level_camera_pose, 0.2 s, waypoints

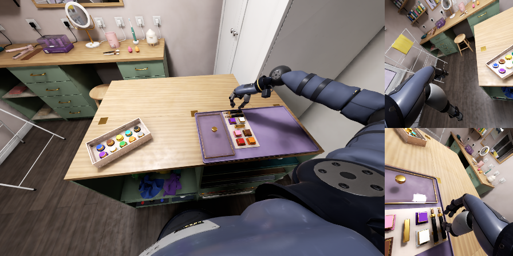R 229 456 511, -4 100 2, -86 -4 51, 17, tips 15 31 124, 23 63 125, 6 63 125, -10 41 66, -21 39 60. L -514 223 73, 0 100 0, 60 0 -80, 96, tips 15 12 123, 21 -106 124, 4 -106 125, -13 -107 122, -28 -104 102. Camera 532, 0 78 62, 100 0 0
R557614378496600502414496551017t500500500i500500500m500500500r500500500l500500500 L372556268500600500560500420096t500500500i500500500m500500500r500500500l500500500

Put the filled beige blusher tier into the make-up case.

R557614376495600501406495534017m500500501r500500499
